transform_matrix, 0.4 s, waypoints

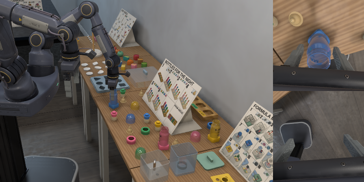R 397 -389 406, 0 0 -100, 0 -100 0, 110. L 487 146 78, 0 1 -100, -2 -100 -1, 65. Base. Camera 701 -1424 954, -4 88 -47, 100 6 3
right matrix: 1.000 0.000 -0.002 0.397 0.000 -1.000 0.000 -0.389 -0.002 0.000 -1.000 0.406; gripper: 0.110
left matrix: 1.000 -0.023 0.004 0.487 -0.023 -1.000 0.006 0.146 0.004 -0.006 -1.000 0.078; gripper: 0.065
base: 0.000 0.000 0.000

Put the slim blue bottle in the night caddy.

right matrix: 1.000 0.000 -0.001 0.398 0.000 -1.000 0.000 -0.389 -0.001 0.000 -1.000 0.406
left matrix: 1.000 -0.029 0.002 0.487 -0.029 -1.000 0.002 0.147 0.002 -0.002 -1.000 0.079; gripper: 0.041
